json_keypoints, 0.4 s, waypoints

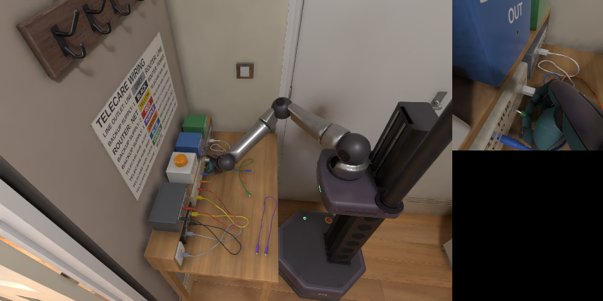R 666 -112 821, 53 9 -84, 2 -100 -9, 0, tips 17 35 107, 19 54 109, 7 45 63, -10 43 56, -22 42 51. Base. Camera 394 685 1845, 14 -67 -73, -99 -13 -6
{"arm": {"points": [602.2, -123.0, 921.9, 665.7, -102.5, 821.7, 666.1, -122.4, 819.9], "thumb": [17.4, 35.4, 106.8], "index": [18.8, 54.4, 108.5], "middle": [6.8, 44.7, 62.9], "ring": [-10.3, 43.1, 55.6], "little": [-21.7, 41.5, 51.0]}, "base": [0.0, 0.0, 0.000]}

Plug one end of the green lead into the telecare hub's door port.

{"arm": {"points": [606.6, -123.2, 929.2, 670.1, -102.4, 829.0, 670.6, -122.7, 827.2], "thumb": [18.5, 46.4, 100.7], "index": [21.0, 44.4, 101.7], "ring": [-10.4, 43.3, 55.0], "little": [-21.3, 41.5, 51.2]}}
